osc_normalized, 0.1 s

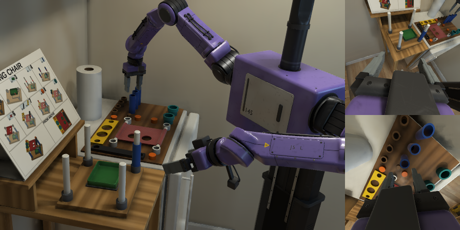R 169 -747 994, 0 -8 -100, -100 1 0, 50. L 474 45 1140, 20 -79 -57, -97 -24 0, 94. Base. Camera 1059 784 1735, -53 -72 -44, -82 56 7

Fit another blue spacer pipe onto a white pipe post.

[-0.006, -0.012, -0.056, 0.000, 0.000, 0.000, -0.06, 0.000, 0.000, 0.000, 0.000, 0.000, 0.000, -1.00, 0.000, 0.000, 0.000]
